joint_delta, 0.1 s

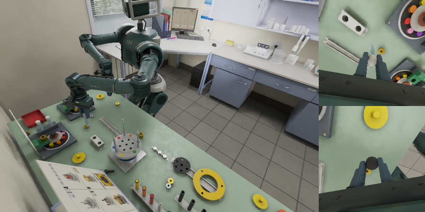R joints 88 -1 -102 106 -95 79 139, 287 85 80, 0 1 -100, -51 -86 -1, 28. L joints 93 65 -96 101 90 -87 -95, 455 344 140, 0 1 -100, 76 -66 0, 18. Torso joints 386. Base. Camera 387 1051 739, -36 -69 -63, -91 41 7

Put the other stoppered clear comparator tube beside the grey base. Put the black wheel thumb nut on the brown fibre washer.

R500503499504501501502472 L493404517477505493573482 B500500500
